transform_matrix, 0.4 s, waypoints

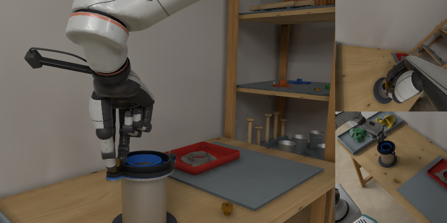R 591 232 189, 4 -1 -100, 69 -72 3, 16, tips 21 47 176, 34 86 179, 8 83 177, -14 61 79, -31 60 72. Base. Camera 27 574 404, 74 -64 -18, -65 -76 0
matrix: 0.722 0.691 0.035 0.591 0.691 -0.722 -0.015 0.232 0.015 0.035 -0.999 0.189; gripper: 0.016; thumb: 0.021 0.047 0.176; index: 0.034 0.086 0.179; middle: 0.008 0.083 0.177; ring: -0.014 0.061 0.079; little: -0.031 0.060 0.072
base: 0.000 0.000 0.000

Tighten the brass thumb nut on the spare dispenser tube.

matrix: 0.997 0.075 -0.001 0.593 0.075 -0.996 -0.037 0.233 -0.004 0.037 -0.999 0.188; gripper: 0.001; thumb: 0.026 0.070 0.168; index: 0.031 0.068 0.172; middle: 0.009 0.076 0.174; ring: -0.015 0.061 0.079; little: -0.030 0.059 0.072
